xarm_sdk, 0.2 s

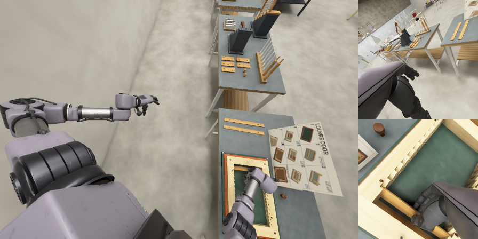R 537 -323 26, 59 38 -71, -57 -42 -71, 14, tips 14 32 124, 22 62 125, 5 61 125, -11 40 62, -27 38 56. L 361 437 260, 0 0 -100, -100 0 0, 96, tips 15 12 123, 26 -105 124, 5 -106 125, -16 -106 122, -40 -102 103. Base. Camera 204 40 954, 30 27 -92, 67 -74 0
right.set_servo_cartesian([536.6, -323.5, 26.3, -135.0, -1.7, -55.5])
right.set_gripper_position(124)
right.move_thumb(14.4, 32.2, 124.2)
right.move_index(21.7, 61.6, 125.3)
right.move_middle(5.0, 60.9, 124.7)
right.move_ring(-11.4, 40.5, 61.6)
right.move_little(-27.1, 37.7, 56.1)
left.set_servo_cartesian([361.4, 437.4, 259.7, -180.0, 0.0, -90.0])
left.set_gripper_position(850)
left.move_thumb(15.0, 12.0, 123.1)
left.move_index(25.9, -105.4, 124.4)
left.move_middle(5.0, -106.2, 125.3)
left.move_ring(-16.1, -106.3, 121.7)
left.move_little(-39.7, -102.0, 103.2)
base.move(0.0, 0.0, 0.0)

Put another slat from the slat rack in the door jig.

right.set_servo_cartesian([526.9, -330.2, 42.1, -135.0, -1.7, -55.5])
right.set_gripper_position(122)
right.move_thumb(15.4, 32.3, 124.3)
right.move_index(21.4, 61.3, 125.6)
right.move_middle(5.0, 60.9, 125.7)
right.move_ring(-11.5, 40.0, 64.9)
right.move_little(-27.4, 37.3, 58.6)
left.set_servo_cartesian([361.3, 437.4, 259.7, -180.0, 0.0, -90.0])
base.move(0.2, -0.1, 0.0)
